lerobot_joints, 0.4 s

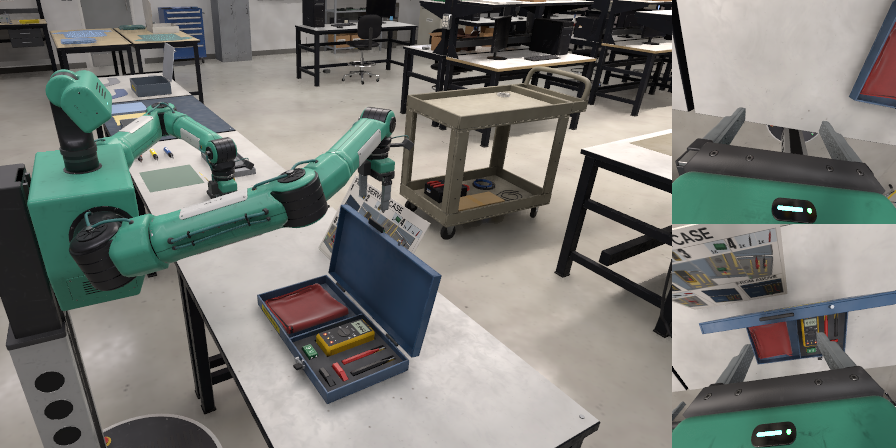R joints 107 20 -95 59 -77 99 -146, 737 -154 377, 0 0 -100, 9 -100 0, 94. L joints 99 57 -97 132 -85 88 80, 421 223 223, -1 0 -100, 8 -100 0, 110. Torso joints 692. Base. Camera 113 -1226 942, 38 80 -46, 91 -42 2
{"right_j1.pos": 107.3, "right_j2.pos": 20.2, "right_j3.pos": -95.0, "right_j4.pos": 58.8, "right_j5.pos": -76.7, "right_j6.pos": 98.9, "right_j7.pos": -146.1, "right_grip.pos": 85, "left_j1.pos": 99.4, "left_j2.pos": 57.0, "left_j3.pos": -96.6, "left_j4.pos": 132.2, "left_j5.pos": -85.0, "left_j6.pos": 87.6, "left_j7.pos": 79.5, "left_grip.pos": 100, "t1.pos": 691.6, "forward.pos": 0.0, "left.pos": 0.0, "turn_left.pos": 0.0}

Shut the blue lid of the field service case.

{"right_j1.pos": 104.4, "right_j2.pos": 17.7, "right_j3.pos": -95.7, "right_j4.pos": 55.6, "right_j5.pos": -78.2, "right_j6.pos": 96.4, "right_j7.pos": -147.2, "right_grip.pos": 85, "left_j1.pos": 99.4, "left_j2.pos": 57.0, "left_j3.pos": -96.6, "left_j4.pos": 132.2, "left_j5.pos": -85.0, "left_j6.pos": 87.6, "left_j7.pos": 79.6, "left_grip.pos": 100, "t1.pos": 691.6, "forward.pos": 0.0, "left.pos": -0.1, "turn_left.pos": 0.0}
